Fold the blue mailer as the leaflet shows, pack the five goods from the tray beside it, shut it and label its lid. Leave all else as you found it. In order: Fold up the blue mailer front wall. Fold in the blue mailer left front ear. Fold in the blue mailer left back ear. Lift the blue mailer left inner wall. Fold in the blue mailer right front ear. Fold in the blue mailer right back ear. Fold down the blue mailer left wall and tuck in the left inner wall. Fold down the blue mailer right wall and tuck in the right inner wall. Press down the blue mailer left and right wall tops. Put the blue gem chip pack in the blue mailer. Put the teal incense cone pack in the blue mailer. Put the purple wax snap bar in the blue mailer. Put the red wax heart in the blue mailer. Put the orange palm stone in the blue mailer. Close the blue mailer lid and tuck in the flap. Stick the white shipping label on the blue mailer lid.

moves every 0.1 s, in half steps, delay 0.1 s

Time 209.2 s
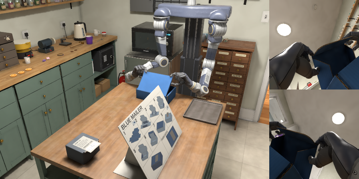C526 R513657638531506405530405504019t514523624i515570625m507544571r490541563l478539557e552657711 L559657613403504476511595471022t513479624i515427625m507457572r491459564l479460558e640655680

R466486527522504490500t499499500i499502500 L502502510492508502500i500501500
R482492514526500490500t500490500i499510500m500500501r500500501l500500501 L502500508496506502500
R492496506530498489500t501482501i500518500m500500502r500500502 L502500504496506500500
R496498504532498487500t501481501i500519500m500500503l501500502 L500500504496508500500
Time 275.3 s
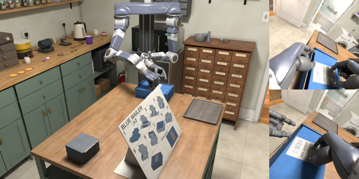C526 R529672622511598517591497459013t516526625i515565626m506544574r490540566l479539560e454633683 L542665644494542409401487500005t507453622i522409628m506456574r490460566l479461559e578657736

R500504500502504506500t499501500 L548472499500522500500i500505500
R498504498502506502500 L550474495500522500500i500506500
R496504498500506500500 L548474491500524500500i500506500
R494504496500506500500 L548472487498524500500i500506499
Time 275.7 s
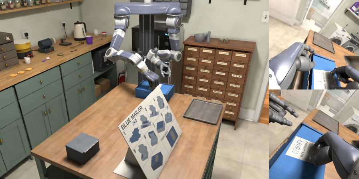C526 R529672622508598519590501457013t516527625i515565626m506544574r490540566l479539560e454633682 L550660644481543411402487514002t507453622i522414628m506456574r490460566l479461559e586656744

R492504496500508500500 L548472483498522500500i500505499
R492504496500508500500t497501499 L548472481500522500500i500505499
R494504498498508500500 L546472481500522500500i499505499
R494504498498506500500i500501500 L540474483498520500500i499505498
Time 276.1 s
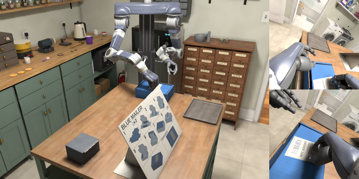C526 R528672621509598519588501452011t517528625i515565626m506544574r490540566l479539560e454633683 L560654640466542416406487531000t507453622i522421627m506456574r490460566l479461559e591654754

Rt497500500i499502500 L522484490
Rt498499500
L500500502500500500500
hold
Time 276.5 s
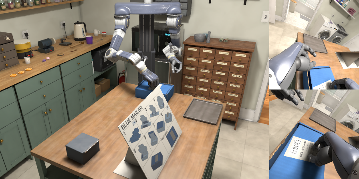C526 R528672621510598518587500450011t515529624i515566625m506544574r490540566l479539560e453634684 L566651638458542419409487540000t507453622i521426625m506456574r490460566l479461559e591653757

hold
Rt498498501
Ri499502500
L496502500
hold
Ri499500500
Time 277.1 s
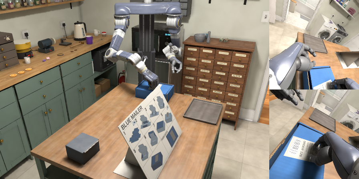C526 R528672621510598518587500450011t515529624i515567625m506544574r490540566l479539560e453634684 L565651638458542419409487540000t507453622i521426625m506456574r490460566l479461559e591653757

Rt497497501i500499500
hold
Rt497496500
R500498498500490502500
R504490496498476502500
R504488488496474500500
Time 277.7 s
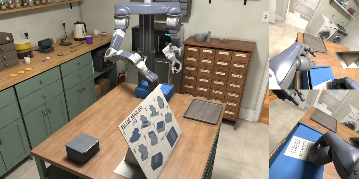C526 R528672620508598518589501455014t514526624i515566625m506544574r490540566l479539560e454633682 L565651638458542419409487540000t507453622i521426625m506456574r490460566l479461559e591653757

R500492484496482500500t501501500
R498504488498490500500t502502500
R498518494
R498518500
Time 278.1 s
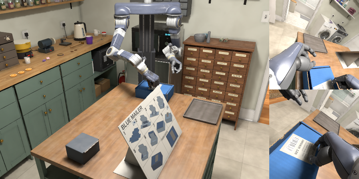C526 R528672617506598517594500466014t515526624i515566625m506544574r490540566l479539560e457629678 L565651637458542419409487540000t507453622i521426625m506456574r490460566l479461559e591653757

hold
R502502510t499501500
R508486518
R515482534
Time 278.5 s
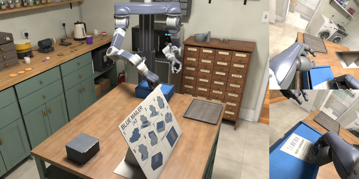C526 R528672618505598517594501466012t514528624i515566625m506544574r490540566l479539560e457629678 L565651637458542419409487540000t507453622i521426625m506456574r490460566l479461559e591653757

R519488552e486516520
R515508548
R508524528
R504524512 L498500502
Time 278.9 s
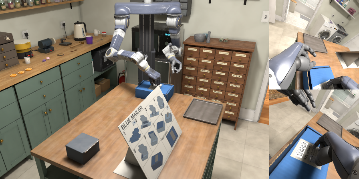C526 R532672626506598517594501466012t514528624i515566625m506544574r490540566l479539560e455633682 L565651638458542419409487540000t507453622i521426625m506456574r490460566l479461559e591653757

hold
R504500508t501500500
R506482516
R511478530
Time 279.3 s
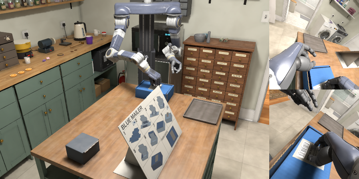C526 R532671628505598517594501466012t515528624i515566625m506544574r490540566l479539560e455634683 L565652637458542419409487540000t507453622i521426625m506456574r490460566l479461559e591653757

R513488546
R511508544
R508524524
R504522510
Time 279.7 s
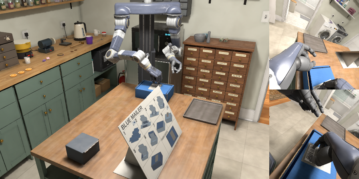C526 R535672636506598517594500465012t515528624i515566625m506544574r490540566l479539560e454638687 L565651638458542419409487540000t507453622i521426625m506456574r490460566l479461559e591653757

R502510502
hold
hold
R496478502500502500500
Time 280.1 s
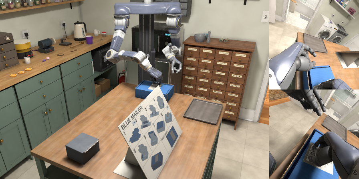C526 R535673636506598517594501465012t515527624i515566625m506544574r490540566l479539560e454638687 L565651638458542419409487540000t507453622i521426625m506456574r490460566l479461559e591653757

R488450504500504500500e484486490
R464434505496512502500
R438436511496520502500
R422438515496526502500
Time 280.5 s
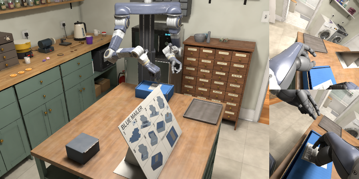C526 R530662636506599515591501459012t515527624i515566625m506544574r490540566l479539560e451636687 L565652637458542419409487540000t507453622i521426625m506456574r490460566l479461559e591653757

R416440517494528502500
R412442517494530504500
R412442517496530504500
R410442518496530504500e460498529
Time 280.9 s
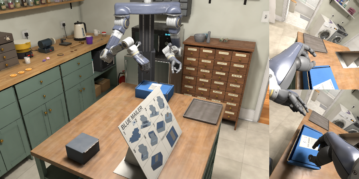C526 R511650639507599509580500440012t515527624i515566625m506544574r490540566l479539560e442639696 L565651638458542419409487540000t507453622i521426625m506456574r490460566l479461559e591653757

R414446519496526504500
R444466513498516504500
R482488506500506502500
hold
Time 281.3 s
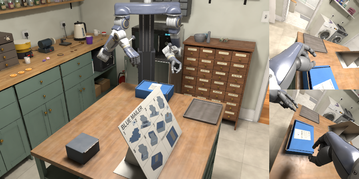C526 R497641642507600505569499428012t515527624i515566625m506544574r490540566l479539560e435639701 L565651638458542419409487540000t507453622i521426625m506456574r490460566l479461559e591653757

hold
hold
R488488512t500495500i500505500 L516484500t505513502i496504500
R478476520t500487500i500513500 L530468499t508532502i495496500
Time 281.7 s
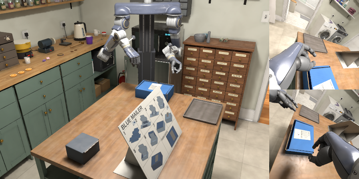C526 R496640643506600506570500428013t515527624i515567625m506544574r490540566l479539560e434638701 L566650637458542419409487540000t508455622i520427625m506456574r490460566l479461559e591653757

R474470524t500479500i500521500 L536464499t507538502i495487500
R472470524t500475500i500525500 L538466499t504537500i498478500
R472472522t500476500i500523500 L538464499t501528500i499478500
R474476520t500480498i501518498 L536466497t500522498i500483499
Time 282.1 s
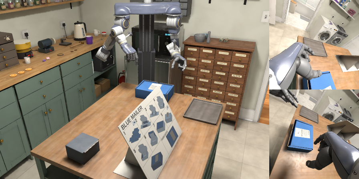C526 R490634647506600505570499428048t515504625i515591626m506544574r490540566l479539560e432637702 L573644637458542419409487540046t515494625i515410625m506456574r490460566l479461559e589653757

R484484512t500488498i501511498 L522478498t500514498i500488498
L508492502
Ri500504499
Rt500499500
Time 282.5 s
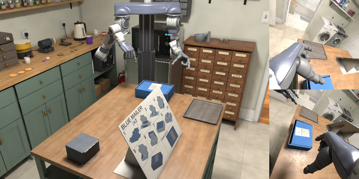C526 R488632649506600505570500428071t515488623i516605624m506544574r490540566l479539560e430636703 L577640636458542419409487540071t515512623i515395624m506456574r490460566l479461559e587654755

hold
hold
hold
L502500502
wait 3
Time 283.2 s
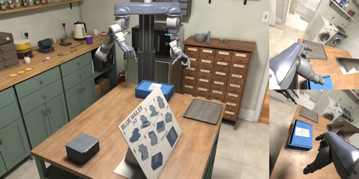C526 R488632649506600506570500428072t515488623i516606624m506544574r490540566l479539560e430636703 L577640636458542419409487540072t515512623i515395623m506456574r490460566l479461559e587654755

hold
hold
hold
hold
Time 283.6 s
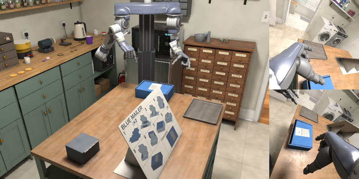C526 R488632649506600506570500428072t515488623i516606624m506544574r490540566l479539560e430636703 L577640636458542419409487540072t515512623i515395623m506456574r490460566l479461559e587654755

hold
hold
hold
hold
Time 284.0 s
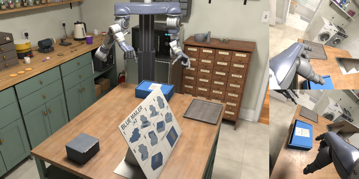C526 R488632649506600506570500428072t515488623i516606624m506544574r490540566l479539560e430636703 L577640636458542419409487540072t515512623i515395623m506456574r490460566l479461559e587654755

done
